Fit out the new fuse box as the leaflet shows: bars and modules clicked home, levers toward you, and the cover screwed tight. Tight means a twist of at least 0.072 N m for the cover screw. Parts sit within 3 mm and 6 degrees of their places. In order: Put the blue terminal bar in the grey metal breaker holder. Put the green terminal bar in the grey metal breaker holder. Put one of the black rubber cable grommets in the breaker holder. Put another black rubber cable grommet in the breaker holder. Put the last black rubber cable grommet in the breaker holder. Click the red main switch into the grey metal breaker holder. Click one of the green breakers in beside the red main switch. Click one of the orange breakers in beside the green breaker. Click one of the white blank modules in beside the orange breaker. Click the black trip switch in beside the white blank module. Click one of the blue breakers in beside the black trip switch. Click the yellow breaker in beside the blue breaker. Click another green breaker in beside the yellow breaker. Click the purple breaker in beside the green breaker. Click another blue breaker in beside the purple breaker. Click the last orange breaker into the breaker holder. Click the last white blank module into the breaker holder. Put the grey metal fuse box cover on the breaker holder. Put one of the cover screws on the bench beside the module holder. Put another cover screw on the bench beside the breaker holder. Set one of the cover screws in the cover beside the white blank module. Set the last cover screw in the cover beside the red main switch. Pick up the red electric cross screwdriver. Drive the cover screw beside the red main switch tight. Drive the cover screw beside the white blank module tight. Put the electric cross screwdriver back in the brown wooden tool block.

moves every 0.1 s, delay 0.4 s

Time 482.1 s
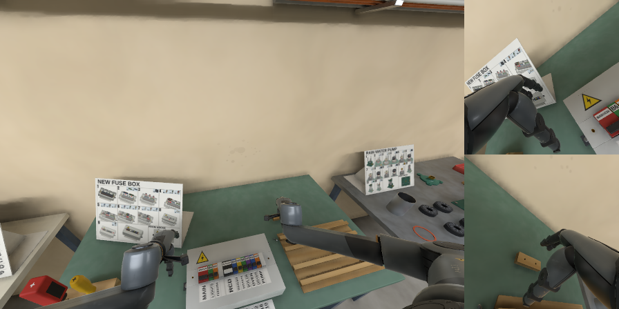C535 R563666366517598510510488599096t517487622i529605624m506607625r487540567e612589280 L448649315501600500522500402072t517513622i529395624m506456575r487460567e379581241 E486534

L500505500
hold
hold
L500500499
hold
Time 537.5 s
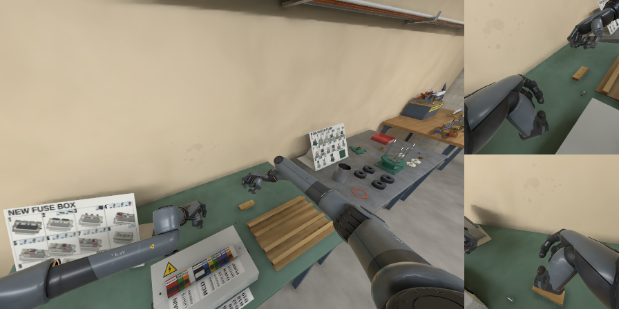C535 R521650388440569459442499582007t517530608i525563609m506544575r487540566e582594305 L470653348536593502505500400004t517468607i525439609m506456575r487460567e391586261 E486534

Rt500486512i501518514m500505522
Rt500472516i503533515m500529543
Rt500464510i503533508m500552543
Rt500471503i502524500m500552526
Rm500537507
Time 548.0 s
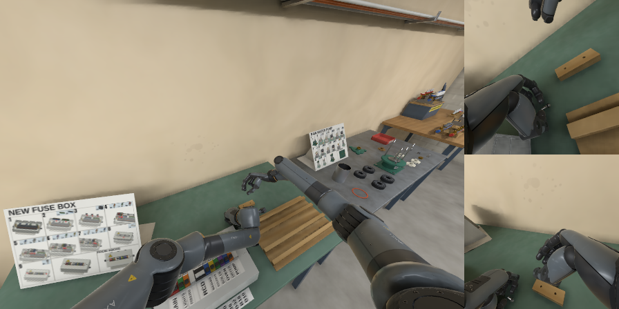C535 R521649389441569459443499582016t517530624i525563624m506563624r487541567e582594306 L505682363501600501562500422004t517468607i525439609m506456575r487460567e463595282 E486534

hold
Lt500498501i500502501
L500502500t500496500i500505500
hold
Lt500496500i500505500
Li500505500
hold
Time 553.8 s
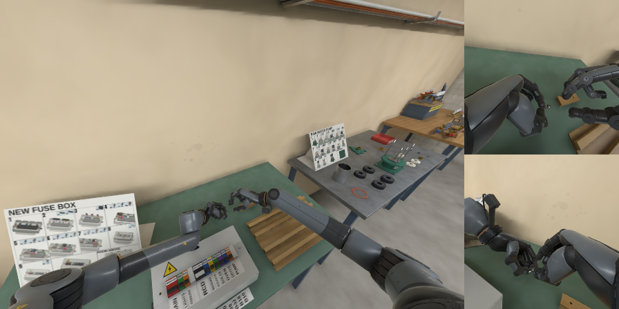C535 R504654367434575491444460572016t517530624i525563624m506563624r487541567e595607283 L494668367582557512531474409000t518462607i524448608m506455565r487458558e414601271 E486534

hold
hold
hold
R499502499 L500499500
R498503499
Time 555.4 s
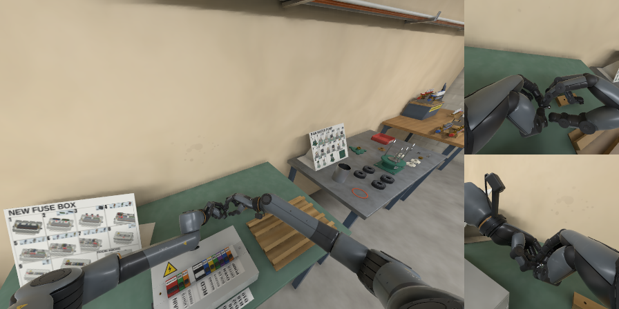C535 R499661367434575491444460572016t517530624i525563624m506563624r487541567e590610284 L494667367582557512531474409000t518462607i524448608m506455565r487458558e414601271 E486534

Rt500505500i500496500m500495500 Lt500499499i500502499
R500501500t500505500m500495500 Lm500501502r500500501
Rt500505500i500496500m500495500 Lr500501502
Rt500505500i500496500m500495500 Lm500501502
Rt500505500i500496500m500495500 Lm500500502r500500502
Rt500501500i500496500m500501500 Lr500500501
R499500499t500499500i500496501m500501500 Li500501500
Rt500502499i500498500m500499499
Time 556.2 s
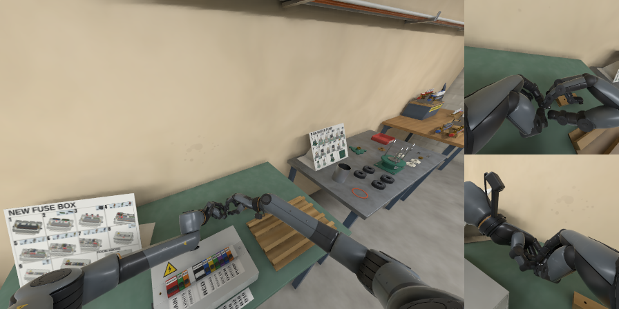C535 R499661367434575491444460572005t517536624i525558624m506557624r487541567e590610284 L494667367582557512531474409000t517462607i524449608m506456567r487459559e414601271 E486534

Rt501507498i500499499m500496499r500500499
Rt501508498r500500497
Rt500506498
Rt500504499m500498499r500500497
Ri500498499r500500497
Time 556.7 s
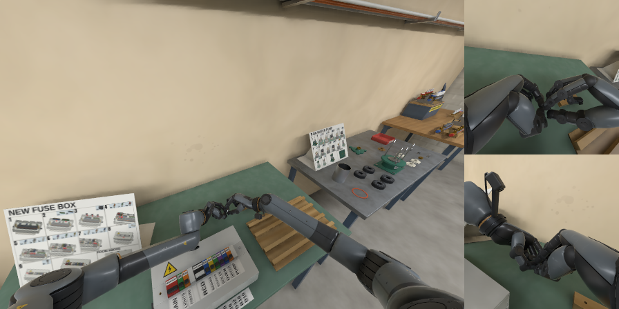C535 R499661367434575491444460572001t517537624i524554625m506555624r487541567e590610284 L494667367582557512531474409000t517462607i524449608m506456569r487459561e414601271 E486534

hold
hold
Rt500505499r500501499
hold
hold
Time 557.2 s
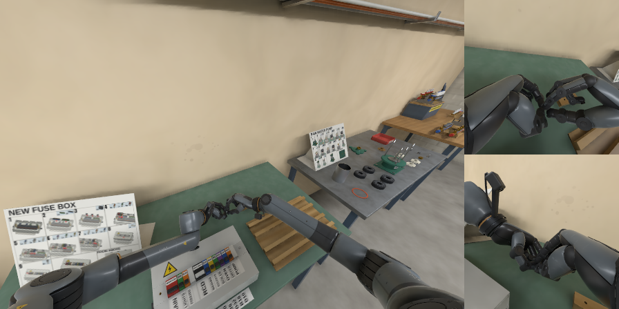C535 R499661366434575491444460572000t517539624i524555624m506555624r487541562e590610284 L494667367582557512531474409000t517462607i524449608m506456569r487459561e414601271 E486534

Rr500500499
hold
Rt500505498
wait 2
Lt500499500
Lt499500500i500501500
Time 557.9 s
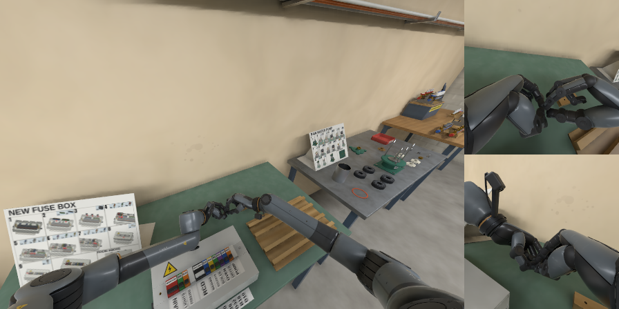C535 R499661366434575491444460572000t517539624i524555624m506555624r487541560e590610284 L494667367582557512531474409000t517462607i524449608m506456569r487459561e414601271 E486534

Lt500501500i500499500
Lt500502500i500498500
Lt500503500i500497500
Lt500504500i500496500
Lt500506500i501490500m500500502r500501502
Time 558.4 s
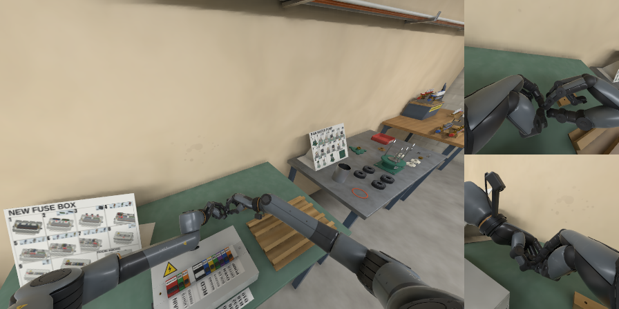C535 R499661366434575491444460572000t517539623i524555624m506555624r487541560e590610284 L494667367582557512531474409000t517463607i524449609m506456569r487459561e414601271 E486534

Lt501504500i501489500m500500504r500501504
L500500500t501501501m500500505r500501505
Li500498501
Li500502501m500500502r500500502
Lm500500501
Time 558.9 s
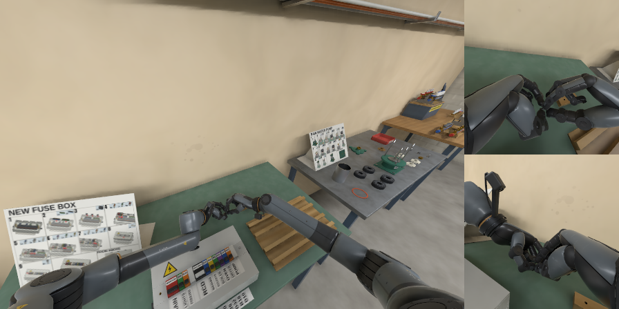C535 R498661366434575491444460572000t517539623i524555624m506555624r487541560e590610284 L494667367582557512531474409005t517469607i525440608m506456571r487460563e414601271 E486534

hold
hold
L499502500t499501500
L497503499
L496505499
L495505500
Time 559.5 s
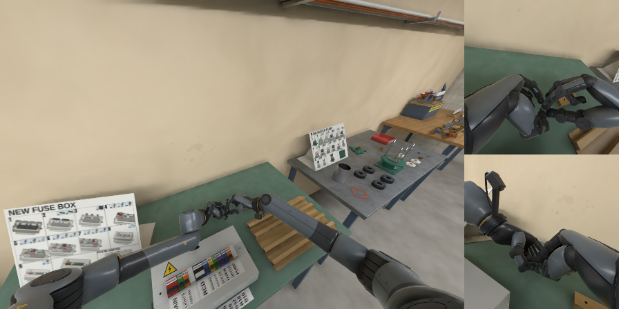C535 R499661366434575491444460572000t517539623i524555624m506555624r487541560e590610284 L494667367582557512531474409004t518468608i525439609m506456574r487460566e414601271 E486534

L495506499
L495506499
L495505499t501500500
L497504499
hold
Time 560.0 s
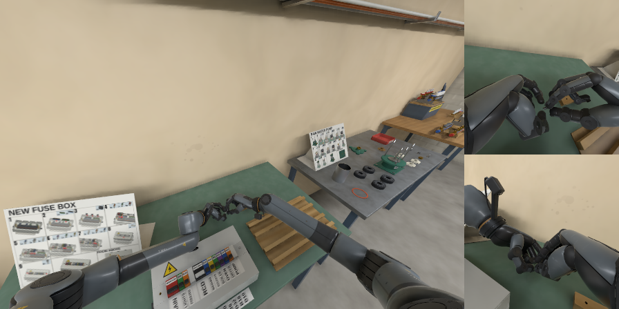C535 R498661366434575491444460572000t517539623i524555624m506555624r487541560e590610284 L492669367582557512531474409005t517469608i525439609m506456574r487460566e414602270 E486534

L499500500
hold
hold
R502498500 L496494498500499501500
R503496501 L490488495501499502500
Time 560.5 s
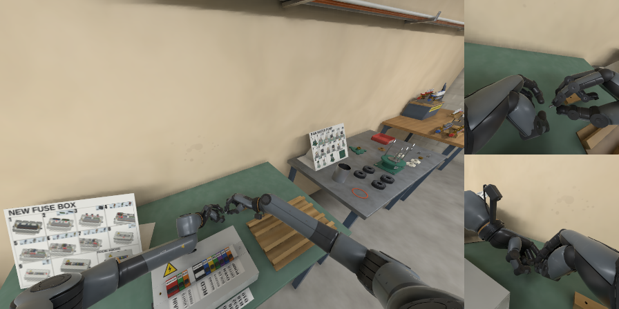C535 R499661366434575491444460572000t517539623i524555624m506555624r487541560e590610284 L490672367582557512531474409005t518469608i525439609m506456574r487460566e414603269 E486534

R505493501 L484481491501498502500
R506492500 L479477488501497503500e472486490
R506491499500500499500 L477473488501497503500
R504491499501500498500 L477473487501497503500
R500492496501499494500 L476476484502496504500
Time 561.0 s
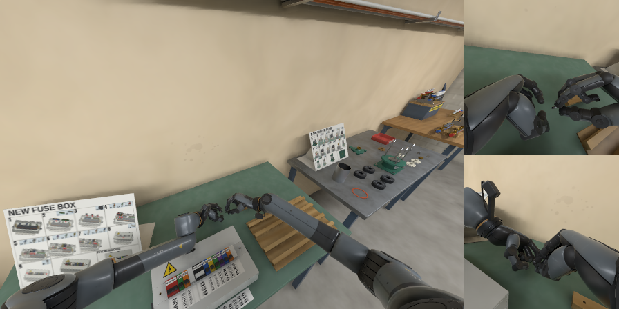C535 R499660367434575491444460572000t517539623i524555624m506555624r487541560e591609284 L487668365580558513533476409005t518469608i525439609m506456574r487460566e408601267 E486534

R495492491502498489500 L474479479503495506500
R490491488503497485500 L471485471503494507500e474491471
R487491486503497483500e504488510 L469488464503492508500e475492465
R487491486504497483500 L468491460504491509500e478493461
R487492486504497483500 L467490459504491509500
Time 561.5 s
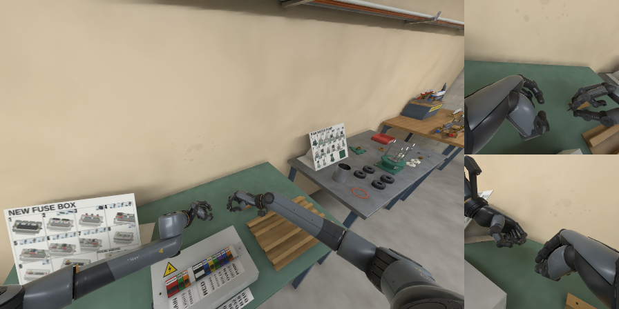C535 R501656366440579491441463571000t517539623i524555624m506555624r487541560e596604286 L474655358575563521541481411005t518469608i525439609m506456574r487460566e393594257 E486534

R487492486503497483500 L467491459504491510500
R487492486503497483500 L466492459504491510500
R487493486504497483500 L466492459504491510500e485482462
R487493485504497483500 L467491459504491509500e487478465
R486494483503497486500 L467493460504491510500e490478467
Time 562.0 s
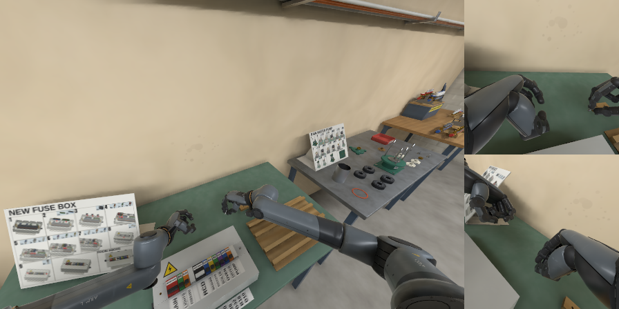C534 R495651358467594494428479566000t517540623i524555624m506555624r487541560e595602290 L457649339559572536557495418005t518469608i525439609m506456574r487460566e382589237 E486534

R483495481502496491500 L466496460504490511500e494480468
R480498477501496495500 L466501461504489511500e496483472
R477499474500496498500 L466505462505489511500e498486476
R476500472500495500500 L465507463505489512500
R476499473500495500500 L465507463505488512500
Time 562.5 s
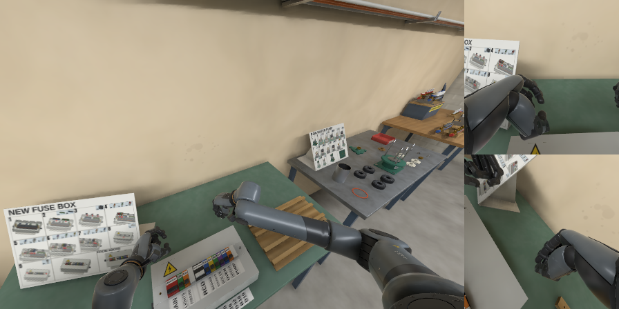C535 R489647350495600499421497561000t517540623i524555624m506555624r487541560e588602295 L438644317537578550569513429005t518469608i525439609m506456574r487460566e376577218 E486534

R476500473500496500500 L467509465504489512500
R476500472500496501500 L471511468504490511500
R476500472499495500500 L479518476503492508500
R476500473499495500500 L487524485502494506500
R476499474500496500500 L493529492502496504500e506524501
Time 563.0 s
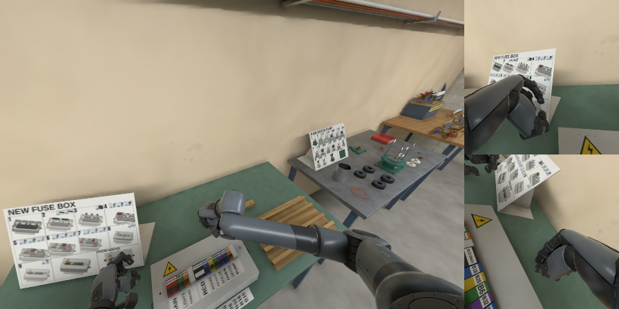C535 R477646337498600499416499554000t517540623i524555624m506555624r487541560e581607295 L418645298509578562577534447005t518469608i525439609m506456574r487460566e376571207 E486534

R476500473500496500500 L496532494501497503500e507526503
R476500473500495500500 L498532495501498502500e509526503
R476500473500496500500 L498532495501498502500
R476499473500496501500t500504499i500497499m500496499r500500499 L499525496500498502500
R476500472500495501500 L499519497500498502500
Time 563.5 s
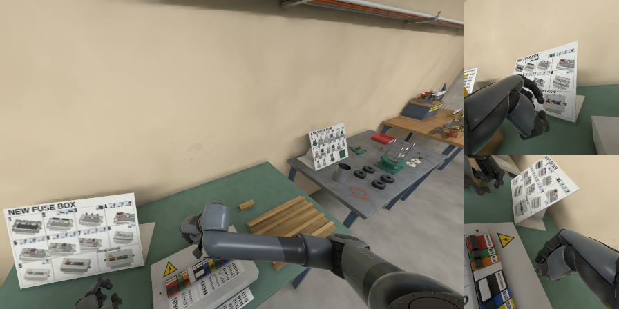C535 R464647322498600499412499547000t517540623i524555624m506555624r487541560e571611295 L409657288492574566578546458005t518469608i525439609m506456574r487460566e379581205 E486534

R479500474500496500500 L499509498
R484501476500498500500 L500503499
R488502478 L500500500
R492503480
R493503481
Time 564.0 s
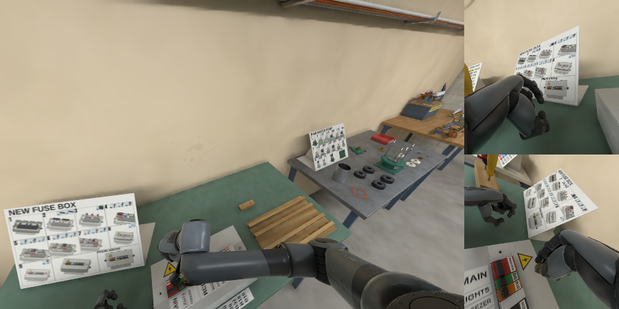C534 R451647307498600499408498540000t517539623i524554624m506555625r487541559e560615294 L408670286487573567577550461005t518469608i525439609m506456574r487460566e383591205 E486534

R493503482
R494504483e493502497
R495505484
R498506488
R501508492
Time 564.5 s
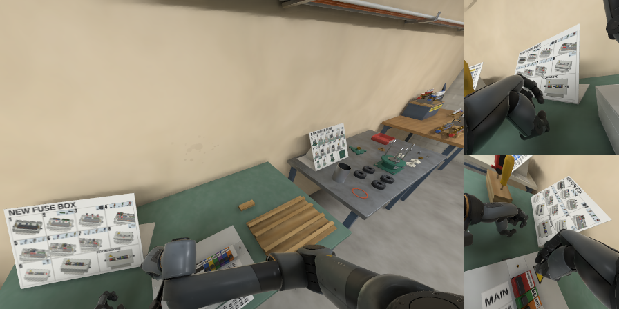C534 R445648296498600499408498539000t517539624i524554624m506554625r487541559e555618291 L408671286487573567577550461005t518469608i525439609m506456574r487460566e382591205 E486534

R502508496
R501508499
R501507500
R501505500
hold
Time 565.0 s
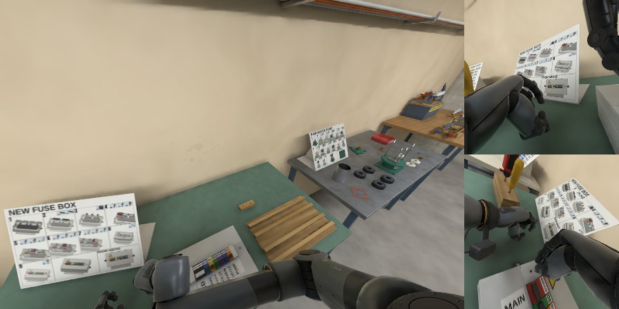C534 R444651290498600499408498539000t517539624i524554624m506554625r487541559e554619289 L408671286487573567577550461005t518469608i525439609m506456574r487460566e383591205 E486534

hold
hold
L498500500501504498500
L497501501502508496500
L497501503503510495500e503493477
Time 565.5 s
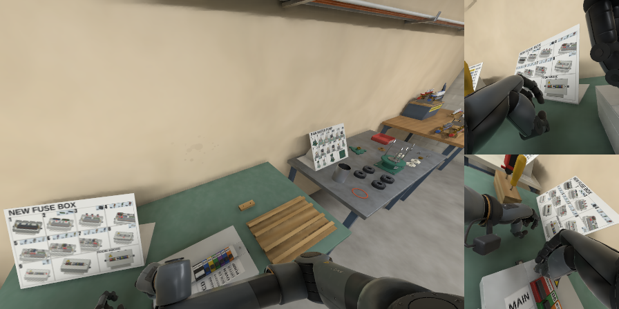C534 R444654289498600499408498539000t517539624i524554624m506554625r487541559e555619288 L408671286487573567577550461005t518469608i525439609m506456574r487460566e383591205 E486534

L496500502502509495500e514502454
R500500499 L495500499501507497500e522507448
L497499500502506498500e532513448
L495499499501504499500e535514454
L495501497e522508473
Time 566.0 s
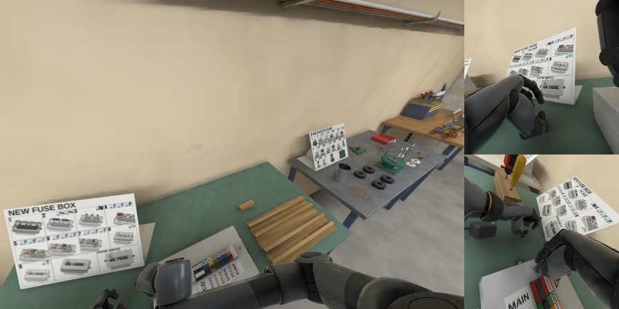C535 R444654289498600499408498539000t517539624i524554624m506554625r487541559e555619288 L408671287500572570575546453005t518469608i525439609m506456574r487460566e384589196 E486534

L497500498
hold
hold
hold
hold
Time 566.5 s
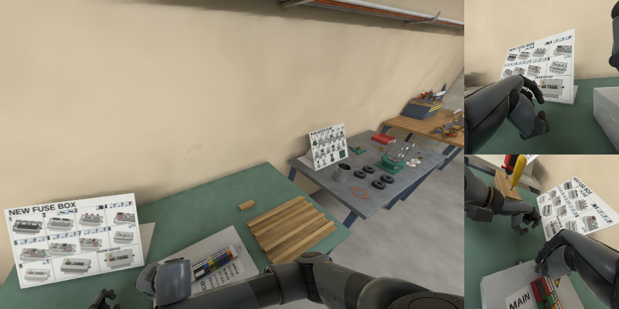C534 R444654289498600499408498539000t517539624i524554624m506554625r487541559e555619288 L406671287505571570573545449005t518469608i525439609m506456574r487460566e396593179 E486534

hold
R501502500
hold
R501502500
hold
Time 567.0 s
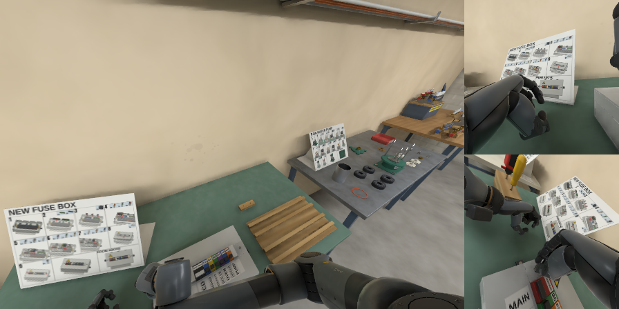C534 R444654289498600499408498539000t517539624i524554624m506554625r487541559e555619288 L406671287505571570573545449005t518469608i525439609m506456574r487460566e396593179 E486534

hold
hold
L502500498500497501500
L503501496499493502500
R500500499 L505501494498488503500
L507501492498485504500
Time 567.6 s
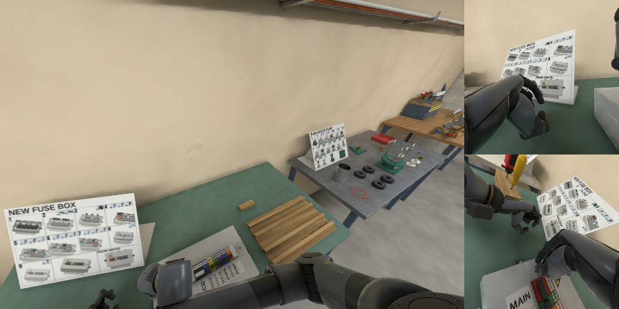C534 R444655289498600499408498539000t517539624i524554624m506554625r487541559e555619288 L406671287505571570573545449005t518469608i525439609m506456574r487460566e396593179 E486534

L508501491498485504500
L507502491498485504500
L507502489498484503500
L508503487499484501500
L509503486500485501500
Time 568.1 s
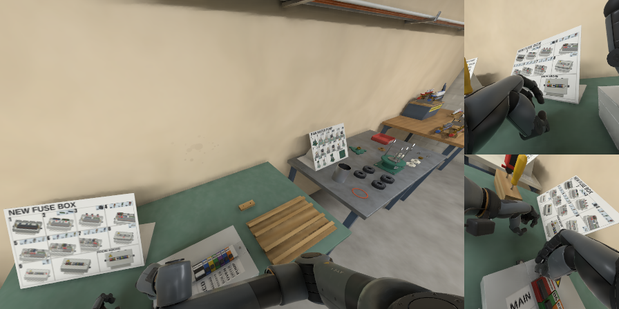C534 R444655289498600499408498539000t517539624i524554624m506554625r487541559e555619288 L407671284489572568579548462005t518469608i525439609m506456574r487460566e406601175 E486534

L510503484500485501500
L510504484500484500500
L509504484500484500500
L507503487500487500500
L505502491500490500500
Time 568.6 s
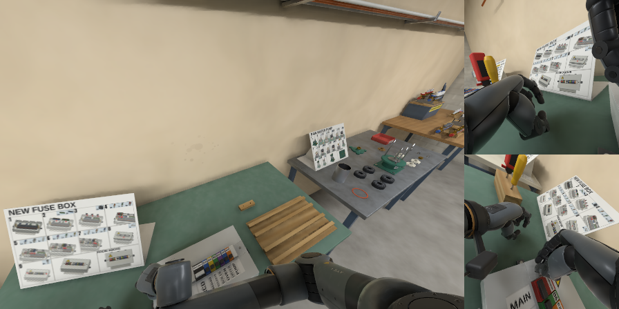C534 R444655289498600499408498539000t517539624i524554624m506554625r487541559e555619288 L411672277468573560585550484005t518469608i525439609m506456574r487460566e422609172 E486534

L503501495
L501500498500498500500
L500500500
hold
hold
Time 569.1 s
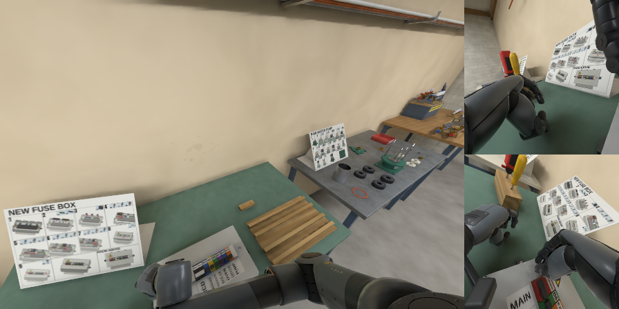C535 R444655289498600499408498539000t517539624i524554624m506554625r487541559e555619288 L414674270455573552587550505005t518469608i525439609m506456574r487460566e432613172 E486534

hold
hold
L499500500
hold
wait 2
R500501501
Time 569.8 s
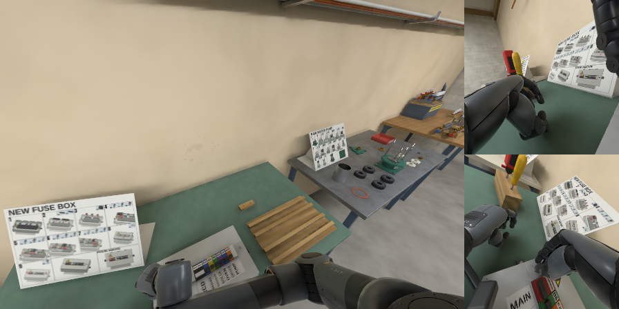C535 R444655289498600499408498539000t517539624i524554624m506554625r487541559e555619288 L414674270455573551587550505005t518469608i525439609m506456574r487460566e433613172 E486534

R500501502
R501501502
hold
R500500501i500499500m500496498
hold
R500500500
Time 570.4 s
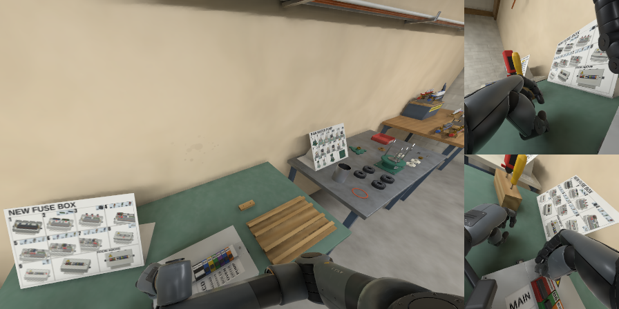C535 R444655290498600499408498539000t517539624i524554624m506554625r487541559e555619288 L414674270455573551587550505005t518469608i525439609m506456574r487460566e432613172 E486534

hold
hold
hold
R500501500
hold
